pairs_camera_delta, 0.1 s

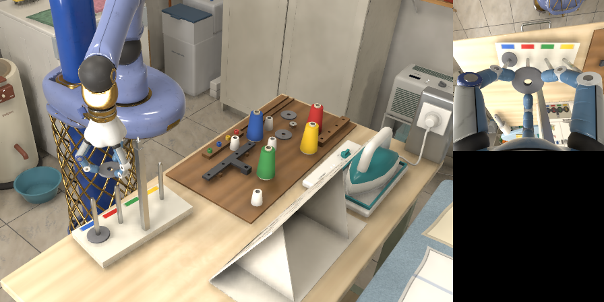R -273 42 1157, -4 80 60, 97 -13 23, 48, tips 0 -32 135, 27 15 133, -28 15 133. Base. Camera 916, 4 -80 -59

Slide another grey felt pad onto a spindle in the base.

position x=+11 y=+29 z=+7 rotation rx=-0.6 ry=+0.0 rz=-0.1 grip=-15 thumb thumb_x=+0 thumb_y=+3 thumb_z=+0 index index_x=-4 index_y=-2 index_z=-2 middle middle_x=+4 middle_y=-2 middle_z=-2 | base forward=+0 left=+0 turn_left=+0.0
